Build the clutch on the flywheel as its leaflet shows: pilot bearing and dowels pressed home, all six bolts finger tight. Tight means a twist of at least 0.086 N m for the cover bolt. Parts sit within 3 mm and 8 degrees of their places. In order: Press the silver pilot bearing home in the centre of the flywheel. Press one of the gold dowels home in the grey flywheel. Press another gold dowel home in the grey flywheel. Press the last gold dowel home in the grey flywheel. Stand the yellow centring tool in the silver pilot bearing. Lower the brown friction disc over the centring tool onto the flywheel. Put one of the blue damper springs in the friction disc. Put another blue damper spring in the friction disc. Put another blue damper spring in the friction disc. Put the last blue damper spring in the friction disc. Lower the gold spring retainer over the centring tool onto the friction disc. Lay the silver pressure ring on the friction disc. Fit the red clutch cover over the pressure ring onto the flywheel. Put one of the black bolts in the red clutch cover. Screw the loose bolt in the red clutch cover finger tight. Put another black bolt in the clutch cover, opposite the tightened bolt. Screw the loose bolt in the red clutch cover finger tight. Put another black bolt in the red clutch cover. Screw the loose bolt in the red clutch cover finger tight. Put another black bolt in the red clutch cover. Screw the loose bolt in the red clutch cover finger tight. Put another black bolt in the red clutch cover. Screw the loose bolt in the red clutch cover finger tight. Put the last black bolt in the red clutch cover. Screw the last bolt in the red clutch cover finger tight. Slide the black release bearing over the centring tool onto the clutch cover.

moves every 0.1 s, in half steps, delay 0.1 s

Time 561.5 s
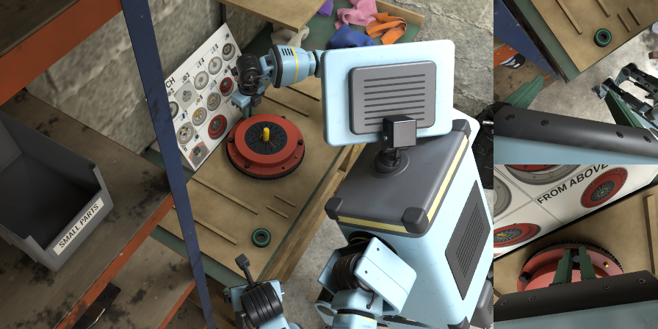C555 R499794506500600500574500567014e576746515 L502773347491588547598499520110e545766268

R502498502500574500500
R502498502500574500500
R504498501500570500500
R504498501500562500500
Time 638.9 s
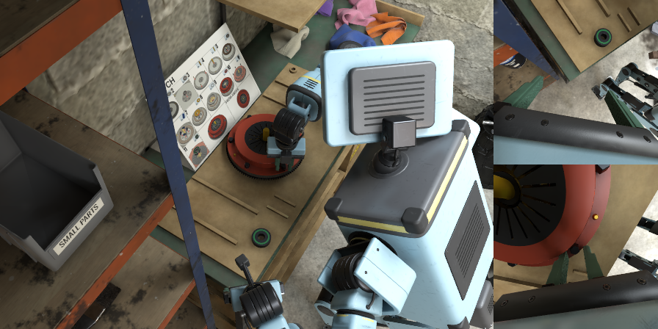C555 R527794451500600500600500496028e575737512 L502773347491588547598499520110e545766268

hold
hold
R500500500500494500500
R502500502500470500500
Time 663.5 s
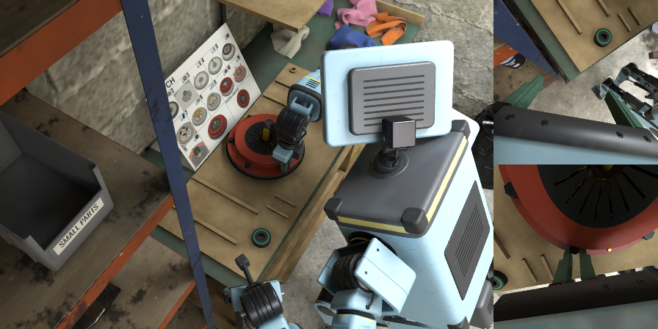C555 R529794452500600500554500584014e576742514 L502773347491588547598499520110e545767269

R496500499500570500500e499486496
R496500499500574500500e499484494
R496500499500574500500e499488496
R496500499500574500500e499490496
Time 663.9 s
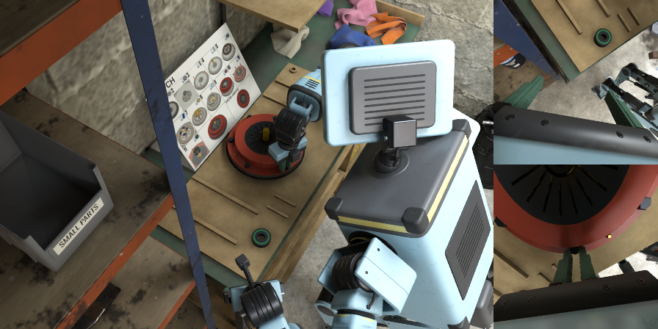C555 R529794452500600500586500551014e576740513 L502773347491588547598499520110e545766268

R496500499500570500500e499490496
R496500501500562500500e499490496
R498500500500536500500
R500500500500514500514
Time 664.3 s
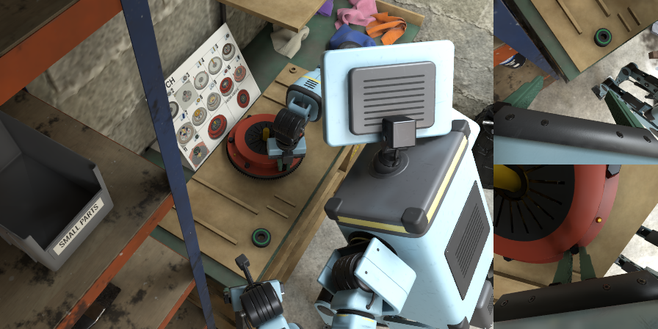C555 R528794452500600500600500503014e575738512 L502773347491588547598499520110e545766269

R500500500500502500507
hold
hold
R500500500500496500500
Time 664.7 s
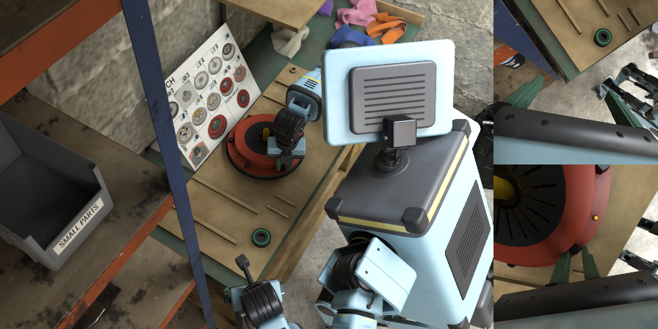C555 R528794452500600500600500497021e575737512 L502773347491588547598499520110e545766268

R502500502500470500500
R505500503500444500500
R505500503500430500500
R504500501500426500500
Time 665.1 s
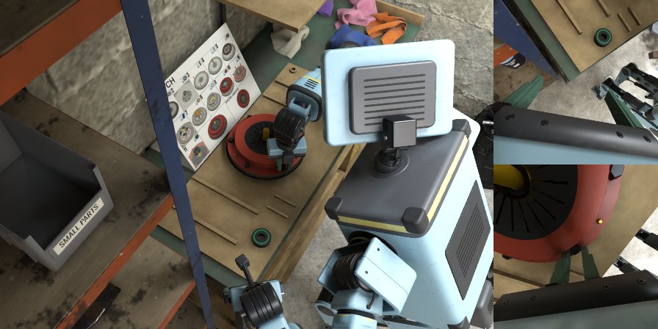C555 R528794452500600500598500517021e576738513 L502773347491588547598499520110e545766268

R504500501500424500500
R504498501500426500500e503504504
R505498503500432500500
R502500502500440500500
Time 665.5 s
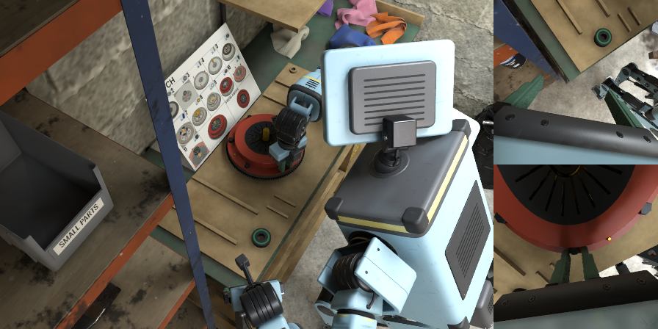C555 R529794452500600500575500567021e576741514 L502773347491588547598499520110e545766268

R500500502500464500500
R498500500500486500500
hold
hold
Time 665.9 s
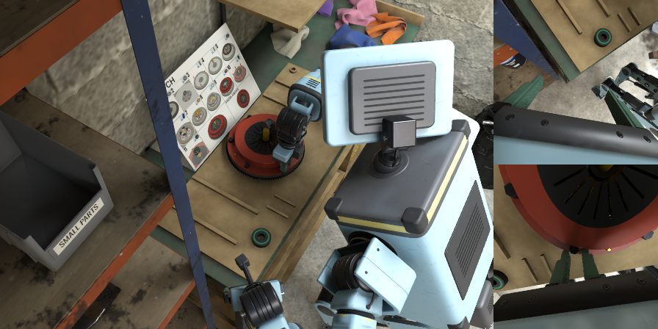C555 R529794452499600500553500585021e576742514 L502773347491588547598499520110e545766269

R500500500500502500479
hold
hold
hold
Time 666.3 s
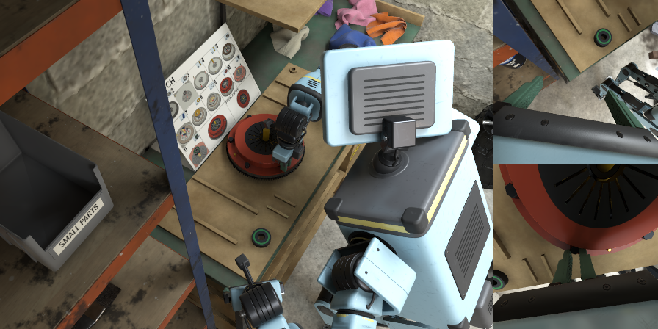C555 R529794452499600500553500585014e576742514 L502773347491588547598499520110e545766269

R500500500500504500500
R500500498500528500500
R499500496500556500500
R497502496500570500500e499484494
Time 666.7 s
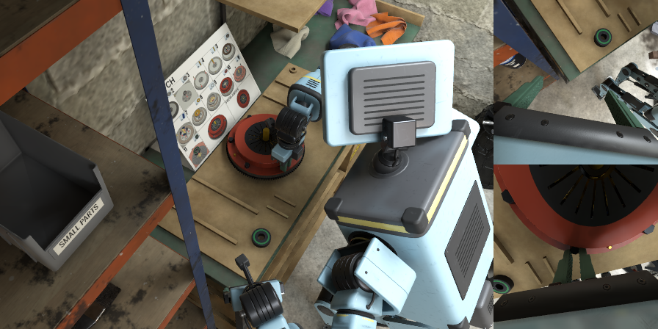C555 R529794452499600500569500572014e576741514 L502773347491588547598499520110e545766269

R497502496500574500500e499484494
R498502498500574500500
R498502498500574498500
R498502498500570498500
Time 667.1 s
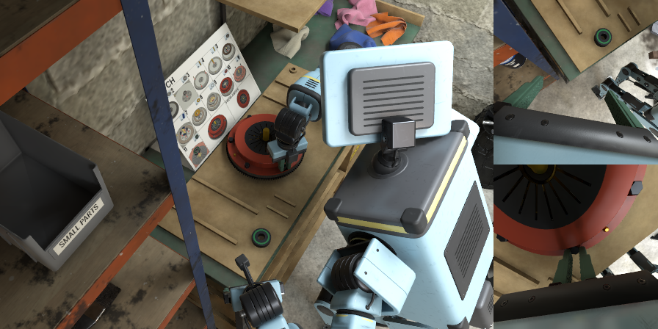C555 R528794452500600500595500532014e576739513 L502773347491588547598499520110e545767269

R498500498500560500500
R498500500500538500500
R500500500
hold
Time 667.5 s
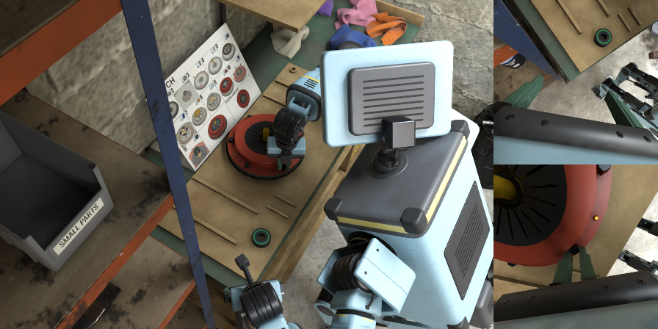C555 R527794452500600500600500497014e576738512 L502773347491588547598499520110e545767269

hold
R502500500500500500514
R502500500500500500507
R500500500
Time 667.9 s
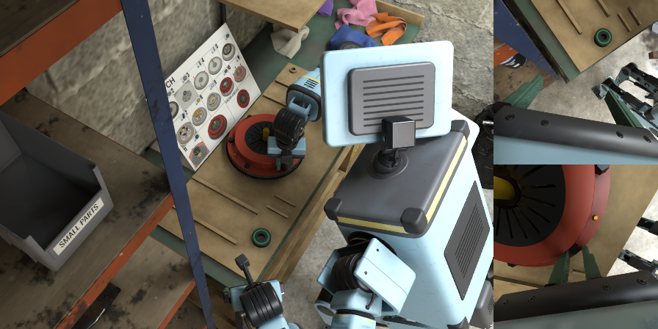C555 R528794452500600500600500496028e576738512 L502773347491588547598499520110e545767269

hold
hold
hold
R500500500500484500500
R502500502500456500500
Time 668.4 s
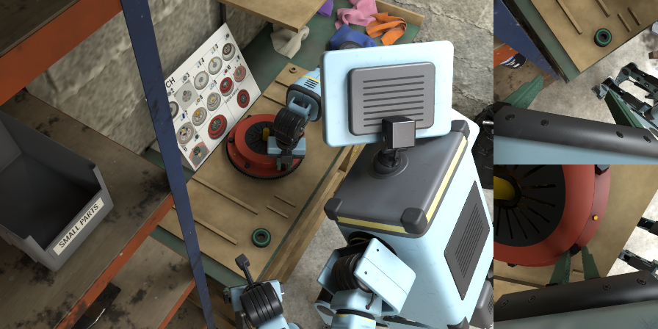C555 R528794452500600500600500497021e576738512 L502773347491588547598499520110e545767269

R504500501500436500500e503504505
R504500501500428500500e503502504
R504500501500426500500
R505502503500424500500
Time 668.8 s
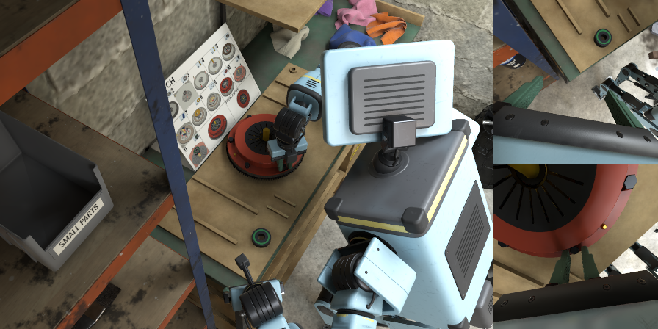C555 R528794452500600500593500537021e576739513 L502773347491588547598499520110e545766269

R502498502500426500500
R502502502500434500500
R500502502500452500500
R500502502500476500500
